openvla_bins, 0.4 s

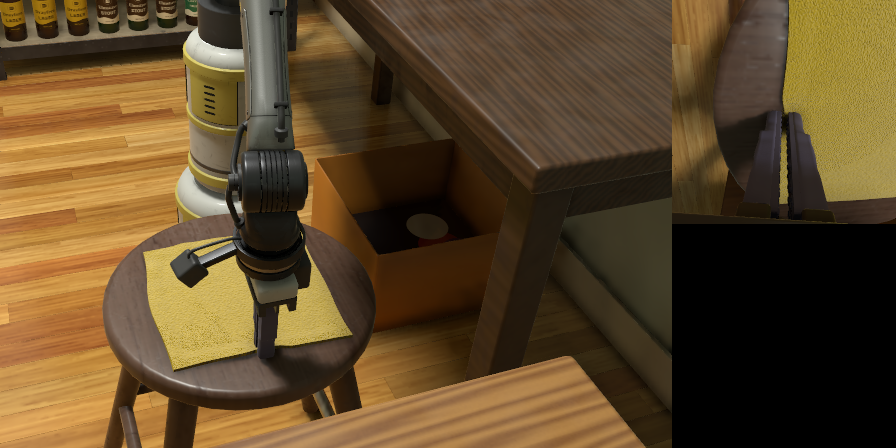R -79 130 903, -9 71 70, -32 -69 65, 5. Camera 1137, 7 -80 -60

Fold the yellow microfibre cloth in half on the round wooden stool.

127 122 127 123 129 127 2
